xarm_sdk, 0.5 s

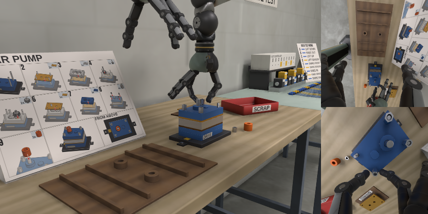R 475 -44 115, 1 0 -100, 67 74 1, 22, tips 0 -21 145, 23 103 129, 0 19 147, -23 102 129. L 426 254 292, 0 0 -100, 100 0 0, 126, tips 0 76 145, 23 -103 129, 0 -74 147, -23 -103 129. Base. Camera -32 738 287, 65 -73 -21, -75 -66 -1
right.set_servo_cartesian([474.7, -44.5, 114.8, 179.5, 0.4, 138.0])
right.set_gripper_position(148)
right.move_thumb(0.0, -20.6, 144.6)
right.move_index(23.0, 103.0, 128.6)
right.move_middle(0.0, 19.1, 146.6)
right.move_ring(-23.0, 102.3, 129.3)
left.set_servo_cartesian([426.0, 254.2, 291.9, 179.9, 0.1, 89.8])
left.set_gripper_position(850)
left.move_thumb(0.0, 75.5, 145.0)
left.move_index(23.0, -102.6, 128.8)
left.move_middle(0.0, -74.1, 146.5)
left.move_ring(-23.0, -102.7, 129.1)
base.move(0.0, 0.0, 0.0)

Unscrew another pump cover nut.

right.set_servo_cartesian([473.6, -45.2, 115.0, 179.9, 0.0, 103.5])
right.set_gripper_position(145)
right.move_thumb(0.0, -20.1, 144.5)
right.move_index(23.0, 102.9, 128.7)
right.move_middle(0.0, 18.4, 145.9)
right.move_ring(-23.0, 102.8, 129.7)
left.set_servo_cartesian([426.0, 254.2, 292.0, 179.9, 0.1, 89.8])
left.move_thumb(0.0, 75.7, 144.9)
left.move_index(23.0, -102.7, 128.7)
left.move_ring(-23.0, -102.2, 129.2)
base.move(-0.1, 0.0, 0.0)
